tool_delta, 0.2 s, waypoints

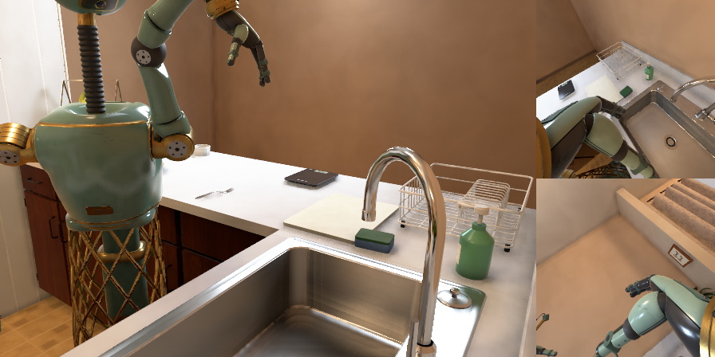R -456 34 630, 94 -17 30, 21 -40 -89, 81, tips 13 -10 103, 18 89 104, 3 90 105. L -36 21 807, 7 87 -49, -63 -35 -70, 81, tips 13 10 103, 18 -89 104, 3 -89 105. Camera 1405, 0 28 96, 100 -1 0

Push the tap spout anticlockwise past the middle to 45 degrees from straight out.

R500500500 L500500501
